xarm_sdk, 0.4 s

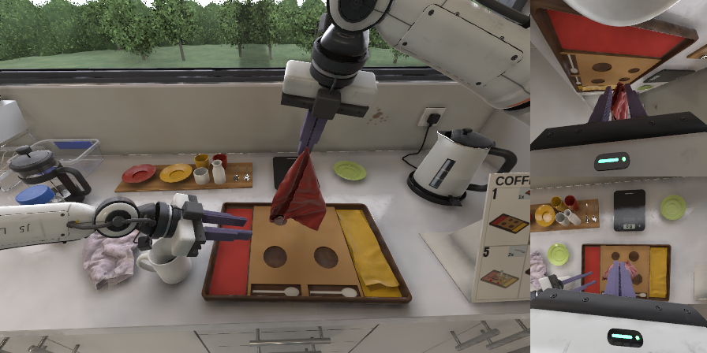R 525 -107 304, 34 5 -94, -18 -98 -11, 2. L 474 32 112, 28 -79 -55, 94 33 1, 32. Base. Head -3 39. Camera 156 -5 531, 78 -4 -63, -5 -100 0
right.set_servo_cartesian([524.6, -107.3, 304.3, -173.1, -18.9, -12.7])
right.set_gripper_position(10)
left.set_servo_cartesian([473.9, 32.0, 112.3, 179.3, 56.5, 108.6])
left.set_gripper_position(210)
base.move(0.0, 0.0, 0.0)
head.move(-3.0, 39.0)

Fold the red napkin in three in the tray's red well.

right.set_servo_cartesian([524.2, -108.2, 311.6, -169.6, -16.9, -24.2])
right.set_gripper_position(1)
left.set_servo_cartesian([468.6, 33.6, 121.8, 179.2, 60.1, 109.0])
base.move(0.1, -0.1, 0.0)
